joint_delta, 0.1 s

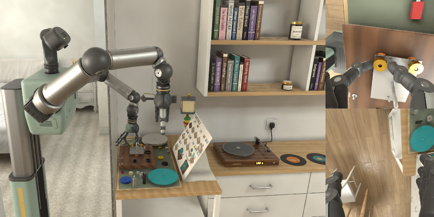R joints 133 25 -121 85 -84 38 52, 571 -198 453, 0 0 -100, 0 100 0, 126, tips 0 -75 145, 23 74 147, 0 74 147, -23 74 147. L joints 76 73 -102 108 -68 -10 -50, 395 413 79, -5 -1 -100, 99 12 -5, 24, tips 0 22 145, 23 -94 137, 0 -19 146, -23 -93 137. Torso joints 830. Base. Camera 519 -1475 954, 4 95 -32, 100 -3 2

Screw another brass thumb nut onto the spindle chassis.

L475510529498505507755501t500501500i500500500m500500500r500500500 B500500500
